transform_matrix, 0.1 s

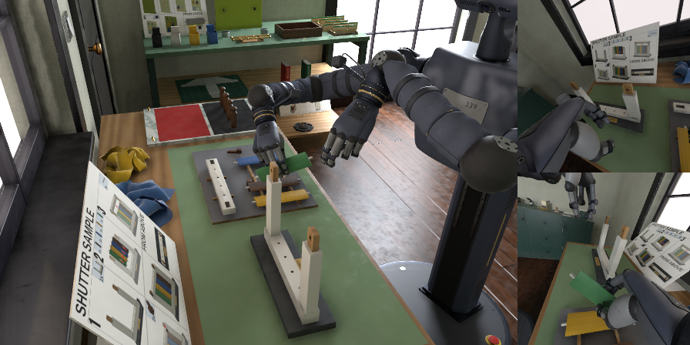R 467 -243 108, -19 40 -89, 68 72 18, 4, tips 16 40 122, 23 59 125, 6 59 124, -10 43 56, -22 41 51. L 469 -52 242, 11 -22 -97, -90 -45 0, 27, tips 15 -26 124, 23 -68 126, 6 -67 125, -10 -40 66, -21 -39 60. Base. Camera 1043 583 718, -44 -73 -52, -86 52 0
right matrix: -0.711 0.676 -0.195 0.467 0.570 0.716 0.403 -0.243 0.412 0.176 -0.894 0.108; gripper: 0.004; thumb: 0.016 0.040 0.122; index: 0.023 0.059 0.125; middle: 0.006 0.059 0.124; ring: -0.010 0.043 0.056; little: -0.022 0.041 0.051
left matrix: 0.432 -0.895 0.107 0.469 -0.869 -0.445 -0.215 -0.052 0.240 0.000 -0.971 0.242; gripper: 0.027; thumb: 0.015 -0.026 0.124; index: 0.023 -0.068 0.126; middle: 0.006 -0.067 0.125; ring: -0.010 -0.040 0.066; little: -0.021 -0.039 0.060
base: 0.000 0.000 0.000

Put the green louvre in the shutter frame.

right matrix: -0.556 0.810 -0.186 0.476 0.597 0.545 0.588 -0.191 0.578 0.215 -0.787 0.122; gripper: 0.000; thumb: 0.016 0.052 0.117; index: 0.022 0.052 0.122; middle: 0.006 0.053 0.121; little: -0.021 0.041 0.052
left matrix: 0.432 -0.895 0.108 0.469 -0.869 -0.445 -0.215 -0.052 0.241 0.000 -0.971 0.242; middle: 0.006 -0.068 0.125
